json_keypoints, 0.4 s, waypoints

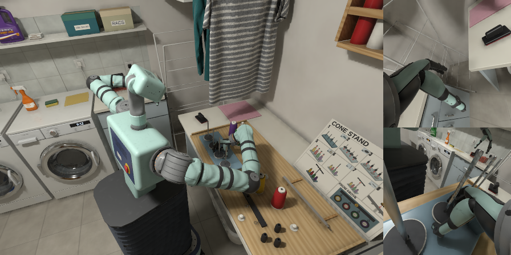R 409 -102 40, -42 -5 -91, -13 99 0, 41, tips 15 2 101, 13 74 101, 5 37 56. L 381 442 159, 0 0 -100, -94 -34 0, 81, tips 13 10 103, 18 -89 104, 3 -90 105. Base. Camera -172 -702 861, 45 66 -60, 80 -60 -6
{"right": {"points": [458.7, -95.6, 149.0, 412.6, -131.8, 40.0, 404.7, -71.6, 40.2], "thumb": [15.5, 2.1, 100.5], "index": [13.3, 74.0, 101.3], "middle": [5.4, 37.0, 56.4]}, "left": {"points": [381.4, 441.8, 279.2, 334.2, 424.4, 159.2, 428.7, 459.0, 159.2], "thumb": [12.7, 10.4, 103.3], "index": [17.8, -89.0, 104.3], "middle": [3.4, -89.5, 105.2]}, "base": [0.0, 0.0, 0.000]}

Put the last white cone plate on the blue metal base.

{"right": {"points": [458.0, -94.8, 147.7, 412.2, -135.5, 39.0, 403.2, -67.5, 39.0], "thumb": [9.2, -1.4, 101.1], "index": [12.5, 83.7, 102.2], "middle": [5.4, 37.0, 61.4]}, "left": {"points": [381.7, 441.8, 278.9, 334.5, 424.4, 159.0, 429.0, 459.0, 158.9], "thumb": [12.7, 10.3, 103.3]}}
